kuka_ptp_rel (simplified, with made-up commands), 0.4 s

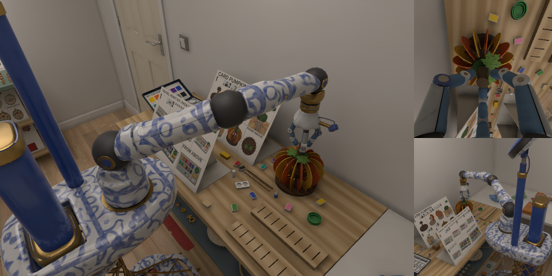R joints 42 68 60 52 -54 82 -155, 642 -208 189, 0 0 -100, -92 39 0, 32, tips 0 -24 147, 21 12 147, -21 12 146. Torso joints 590. Base. Camera -58 -645 821, 45 66 -60, 80 -60 -6

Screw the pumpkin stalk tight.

PTP_REL {A1 -0.05, A2 0.03, A3 -0.07, A4 0.10, A5 0.00, A6 -0.12, A7 0.11}
GRIP(23.6)
SET_thumb({thumb_x 0.0, thumb_y 5.0, thumb_z 0.0})
SET_index({index_x -3.8, index_y -2.7, index_z -0.1})
SET_middle({middle_x 3.5, middle_y -2.0, middle_z 1.2})
